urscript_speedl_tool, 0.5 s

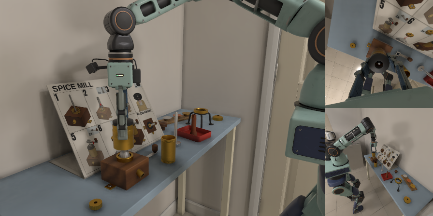R -108 202 600, 0 100 0, -10 0 99, 57. Base. Camera 357, 0 23 97, 100 -1 0

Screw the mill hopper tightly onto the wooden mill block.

speedl(in_tool([-0.002, 0.003, 0.022, 0.00, 0.00, 0.00]), a=5)
rq_move(167)
set_base([0.000, 0.000, 0.000])
